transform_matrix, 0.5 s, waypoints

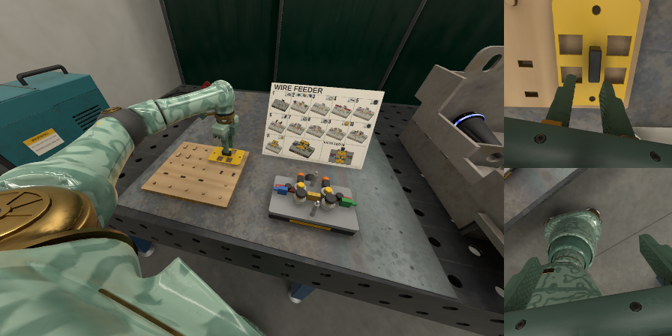R 335 -195 333, 0 0 -100, 0 -100 0, 110. L 540 439 83, 0 0 -100, 99 16 0, 28. Base. Head 35 44. Camera 145 47 498, 59 41 -70, 57 -82 0
right matrix: 1.000 0.000 -0.001 0.335 0.000 -1.000 0.000 -0.195 -0.001 0.000 -1.000 0.333; gripper: 0.110
left matrix: -0.161 0.987 0.002 0.540 0.987 0.161 0.001 0.439 0.001 0.002 -1.000 0.083; gripper: 0.028
base: 0.000 0.000 0.000
head: 0.611 0.769

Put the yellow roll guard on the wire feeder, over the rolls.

left matrix: -0.359 0.933 0.006 0.543 0.933 0.359 0.004 0.458 0.002 0.007 -1.000 0.078
